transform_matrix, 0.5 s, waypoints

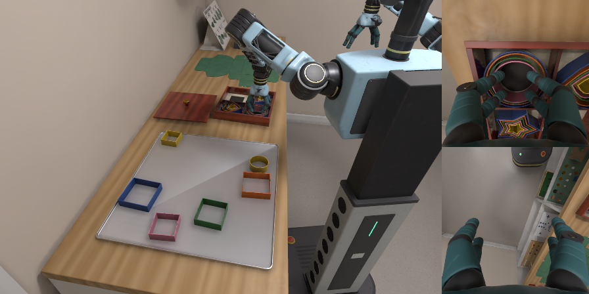R 540 -180 1161, 0 0 -100, 0 100 0, 112, tips 19 -66 131, 19 66 131, -19 66 131, -19 -66 131. L 445 296 901, 0 0 -100, 35 94 0, 34, tips 19 26 131, 19 -25 131, -19 -23 131, -19 25 131. Base. Camera -682 568 1589, 78 -6 -63, -9 -100 0
right matrix: -1.000 0.001 -0.001 0.540 0.001 1.000 -0.001 -0.180 0.001 -0.001 -1.000 1.161; gripper: 0.112; thumb: 0.019 -0.066 0.131; index: 0.019 0.066 0.131; middle: -0.019 0.066 0.131; ring: -0.019 -0.066 0.131
left matrix: -0.938 0.346 -0.001 0.445 0.346 0.938 0.000 0.296 0.001 0.000 -1.000 0.901; gripper: 0.034; thumb: 0.019 0.026 0.131; index: 0.019 -0.025 0.131; middle: -0.019 -0.023 0.131; ring: -0.019 0.025 0.131
base: 0.000 0.000 0.000

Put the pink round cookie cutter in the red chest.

right matrix: -1.000 0.001 0.000 0.540 0.001 1.000 0.000 -0.179 0.000 0.000 -1.000 1.161
left matrix: -0.942 0.335 -0.001 0.446 0.335 0.942 0.005 0.296 0.002 0.005 -1.000 0.901; gripper: 0.029; thumb: 0.019 0.021 0.130; index: 0.019 -0.018 0.129; middle: -0.019 -0.017 0.129; ring: -0.019 0.018 0.129
